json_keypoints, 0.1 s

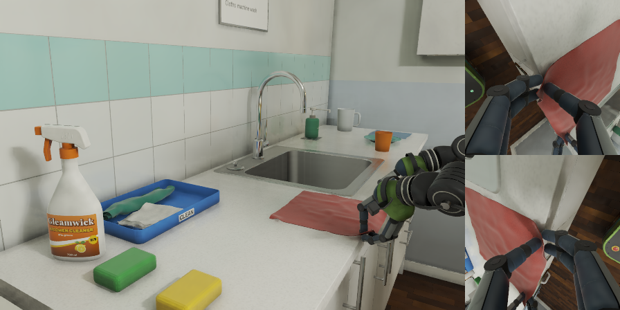R 500 -125 14, 48 20 -85, -79 -33 -52, 1, tips 0 -10 144, 12 8 146, -12 9 146. L 496 92 14, 46 -23 -86, 77 -38 51, 1, tips 0 10 144, 12 -8 145, -12 -8 145. Base. Camera 331 908 381, 53 -81 -24, -84 -55 1
{"right": {"points": [442.0, -149.2, 116.1, 508.0, -121.2, 19.3, 491.5, -128.1, 8.3], "thumb": [0.0, -10.0, 144.2], "index": [11.5, 7.5, 146.0], "middle": [-11.5, 8.6, 145.8]}, "left": {"points": [441.4, 118.9, 117.1, 504.4, 87.9, 19.3, 488.5, 95.7, 8.8], "thumb": [0.0, 9.8, 143.8], "index": [11.5, -7.9, 145.5], "middle": [-11.5, -7.8, 145.1]}, "base": [0.0, 0.0, 0.000]}

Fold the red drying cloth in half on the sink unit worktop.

{"right": {"points": [452.9, -147.8, 127.5, 511.6, -122.9, 25.4, 495.1, -129.6, 16.3], "thumb": [0.0, -5.5, 143.2], "index": [11.5, 2.8, 145.0], "middle": [-11.5, 4.4, 144.8]}, "left": {"points": [450.5, 116.1, 127.5, 508.5, 88.3, 25.7, 492.5, 95.9, 16.4], "thumb": [0.0, 5.1, 142.3], "index": [11.5, -2.2, 143.5], "middle": [-11.5, -3.3, 143.9]}, "base": [-0.1, -0.1, 0.000]}
